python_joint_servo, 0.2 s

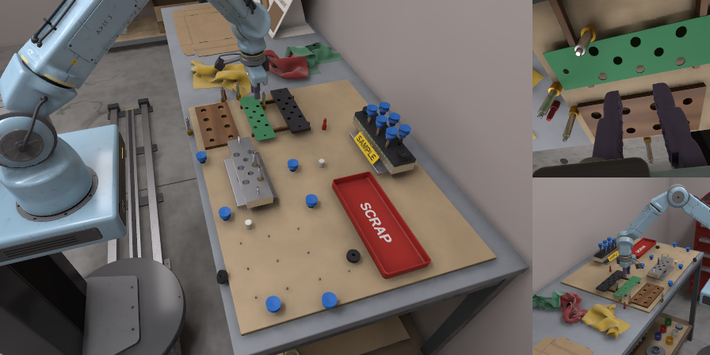R joints -19 49 12 90 -27 48 25, 570 256 109, 0 0 -100, 1 -100 0, 26. Torso joints 530. Base. Camera 368 -617 683, 18 66 -73, 96 -27 -2
arm.servo_j([-0.337, 0.860, 0.207, 1.580, -0.465, 0.846, 0.429])
arm.gripper.move(0.026)
torso.move(0.530)
base.move(0.000, 0.000, 0.000)

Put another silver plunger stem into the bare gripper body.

arm.servo_j([-0.385, 0.909, 0.201, 1.489, -0.469, 0.889, 0.442])
